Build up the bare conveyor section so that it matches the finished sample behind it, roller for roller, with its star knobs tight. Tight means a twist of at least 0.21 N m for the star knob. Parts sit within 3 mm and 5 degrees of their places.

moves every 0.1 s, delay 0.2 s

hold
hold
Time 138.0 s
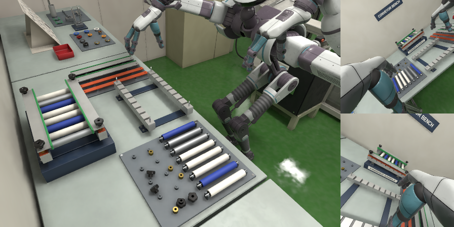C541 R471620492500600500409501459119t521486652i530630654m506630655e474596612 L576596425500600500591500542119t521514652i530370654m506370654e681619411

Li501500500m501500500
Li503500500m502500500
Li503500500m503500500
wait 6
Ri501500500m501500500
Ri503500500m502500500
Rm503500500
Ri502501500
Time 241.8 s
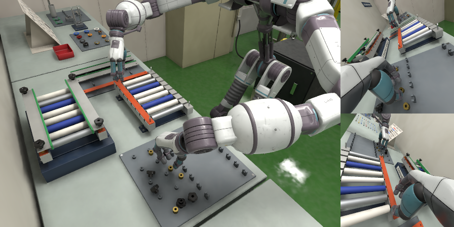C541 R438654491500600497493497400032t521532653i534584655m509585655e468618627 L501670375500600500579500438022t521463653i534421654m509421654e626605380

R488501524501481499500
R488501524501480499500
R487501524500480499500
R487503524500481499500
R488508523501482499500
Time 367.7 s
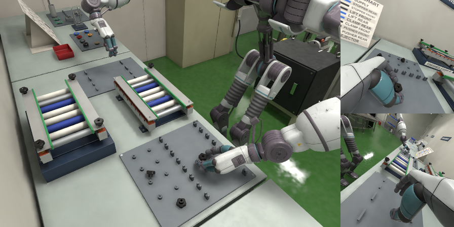C541 R414652549501600501554500416052t521522653i534594655m509594654e471586649 L532677385443560556567495574023t522472653i522412655m509446590e672580385

L502497497m500500502
L505494494
L508490491500499500500e508493503
L509489491e511494504
L507488494e508494503
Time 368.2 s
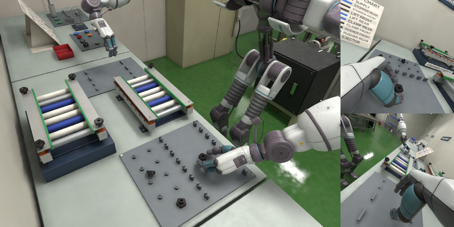C541 R414652549501600501554500416052t521522653i534594655m509594654e471586649 L533675384442559556567495574023t522472653i522412655m509446593e673579385

L503487497e506493502
L500487499e505495502
L500487499e507498503
L500486499e508500504
L500486499e509501504
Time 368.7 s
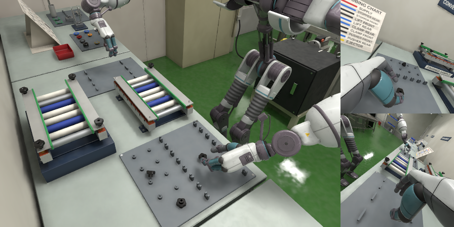C541 R414652549501600501554500416052t521522653i534594655m509594654e471586649 L535669382442559556567495574023t522472653i522412655m509446593e678576387

L500487500e508502504
L500489500500500501500e508502503
L499490499e506502503
L499492499
hold
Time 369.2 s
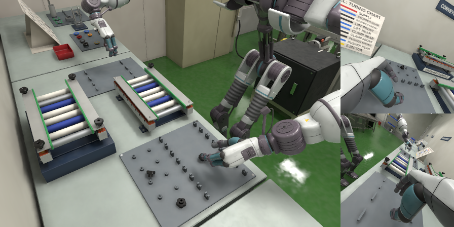C541 R414652549501600501554500416052t521522653i534594655m509594654e471586649 L536663382442559556567495574023t522472653i522412655m509446593e682576389

hold
hold
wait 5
L499499499
L498498497498500501500
L496497495497500501500
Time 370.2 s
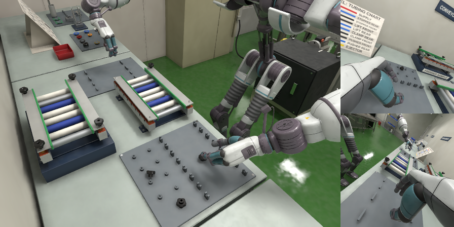C541 R414652549501600501554500416052t521522653i534594655m509594654e471586649 L535661382442559556567495574023t522472653i522412655m509446593e683576389

L494497493496500501500
L492495490495500501500
L491494488493500501500
L489493487492499502500
L487492486491499502500
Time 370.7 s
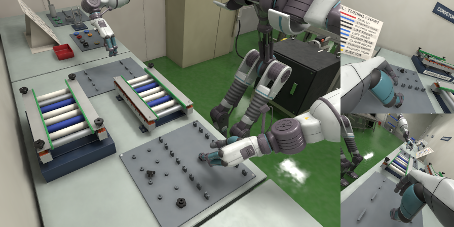C541 R414652549501600501554501416052t521522653i534594655m509594654e471586649 L533660378441561553567500574023t522472653i522412655m509446593e681576388

L487493484491499501500
L485491482490499501500
L484492481489499501500e486496495
L482492481488499500500e486498495
L481492480487499500500
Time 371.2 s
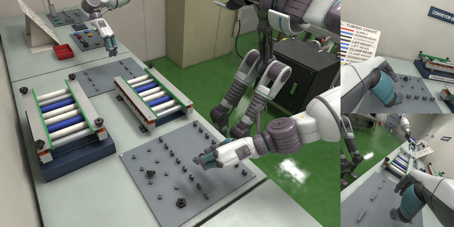C541 R414652549501600501554501416052t521522653i534594655m509594654e471586649 L527656370439568542566513574023t522472653i522412655m509446593e676574386

L480492478486499499500
L480493479486498498500e481497494
L480493480486498497500e484500495
L480496481486498496500e483504495
L480497482487499495500e479503494
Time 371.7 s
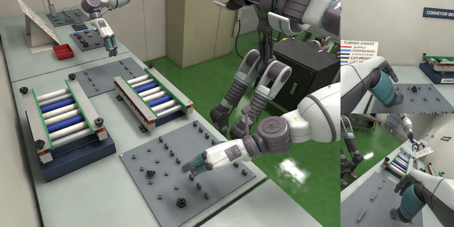C541 R414652549501600501554501416052t521522653i534594655m509594654e471586649 L517652358440576525565529570023t522472653i522412655m509446593e668572383

L480498484487499494500e480502495
L480500486488500493500e479504495
L480500488489500492500e477505495
L483507491490501490500e477507495
L482505493490502490500e478508496
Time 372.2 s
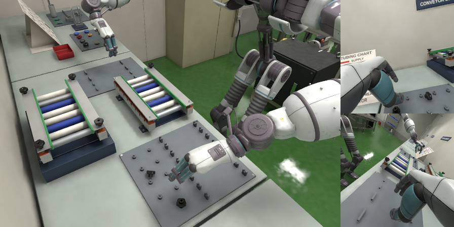C541 R414651549501600501554500416052t521522653i534594655m509594654e471585649 L507650348448585506568537563023t522472653i522412655m509446593e657573380

L484507496491503489500e479508497
L485509500493504489500e477509497
L486510503494505489500e480510498
L486511505495506488500e478511498
L486508507496508488500e479511499
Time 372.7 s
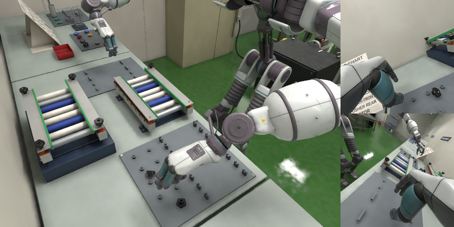C541 R414652549501600501554501416052t521522653i534594655m509594654e471586649 L499655344465593494577533555023t522472653i522412655m509446593e646577378

L488510509497509489500e480511499
L489508511497510490500e482511500
L490509513498511490500e482511500
L490506514499512491500e484511501
L491508515500512492500e483511501
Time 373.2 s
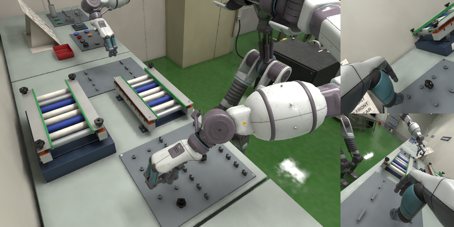C541 R414652549501600501554501416052t521522653i534594655m509594654e471586649 L494660348483598492589519541023t522472653i522412655m509446593e635583377

L490505516501512493500e484510501
L491505516501512494500e485510501
L492503516502512495500e488511502
L493502516502512496500e488509502
L493503516502512497500e488508502
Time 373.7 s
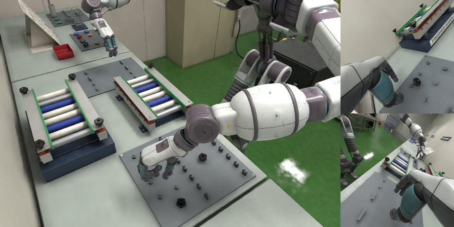C541 R414652549501600501554501416052t521522653i534594655m509594654e471586649 L489664356495600494598506521023t522472653i522412655m509446593e627588377

L494503515502511498500e491509502
L494500513502510498500e491507502
L495500512502509498500e491506502
L495501511502508499500e493507502
L496500509502507500500e494505501
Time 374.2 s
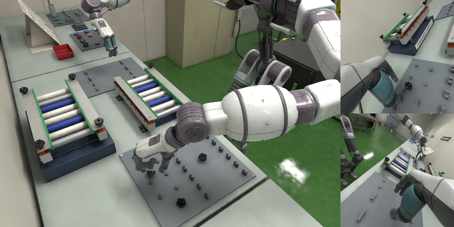C541 R414652549501600501554501416052t521522653i534594655m509594654e471586649 L485664363499600497600501501023t522472653i522412655m509446593e621593378

L497500508502506500500e496504501
L498499506501505500500
L498500504
hold
hold
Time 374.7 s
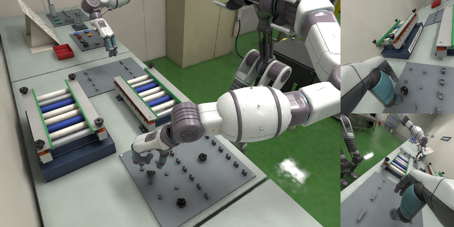C541 R414652549501600501554500416052t521522653i534594655m509594654e471586649 L483664368500600500599500488023t522472653i522412655m509446593e618595379

hold
L500506501501501500500
L500512501
L500516501
L499514500
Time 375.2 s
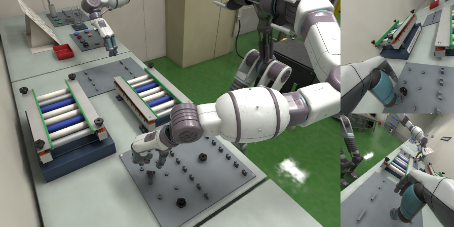C541 R414652549501600501554500416052t521522653i534594655m509594654e471586649 L483666369500600501599500487023t522472653i522412655m509446593e618596379

L499513501
L499512501
L500511501
L500510500
L500509500
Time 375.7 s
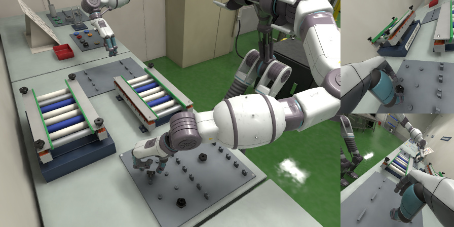C541 R414652549501600501554501416052t521522653i534594655m509594654e471586649 L483673369500600501599500487023t522472653i522412655m509446593e617599380

L500508500
L500505500
L500502500
hold
Lt500497500i501503500
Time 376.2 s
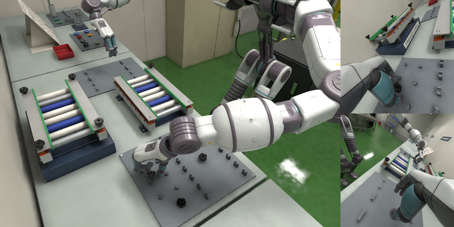C541 R414652549501600501554500416052t521522653i534594655m509594654e471586649 L483677369500600501599500487023t522472653i522412655m509446593e616601380

Lt500495500i501504500
Li501504500
Lt500496500i500504500
Lt500497500i500504500
Lt500501500i499500500
Lt500495499i500505499m500500498
Lt501489497i502510497m500501496
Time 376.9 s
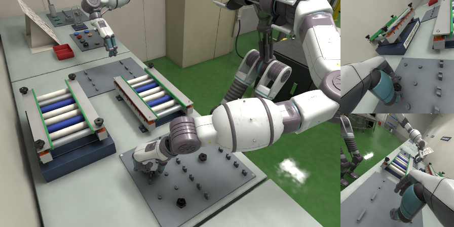C541 R414652549501600501554500416052t521522653i534594655m509594654e471586649 L483677369500600501599500487016t522467653i523417655m509446593e616601380

Lt501485496i502514496
Lm500500496
Lt501485497i502514497m500500496
Lm500500496
Li502515496m500500496
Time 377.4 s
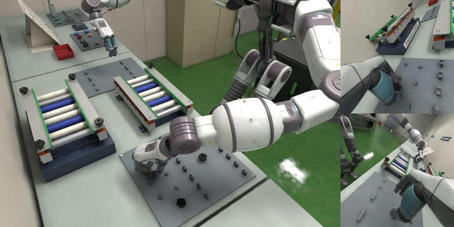C541 R414652549501600501554500416052t521522653i534594655m509594654e471586649 L483677369500600501599500487013t522465652i523419654m509446589e616601380

Lt502485496m500500496
Lm500500496
L500497500t502484496m500500496
L500491500
L502481500501500500500m500499498
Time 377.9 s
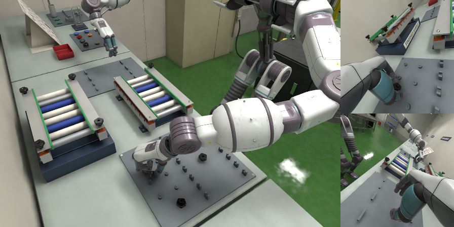C541 R414652549501600501554500416052t521522653i534594655m509594654e471586649 L483677369500600501599500487012t521465653i523419654m509446582e616601380

L505471499502500500500e508487496
L516473499507500499500e515488496
L530483497514499499500e524495497
L542496496519498498500
L545501495520498497500
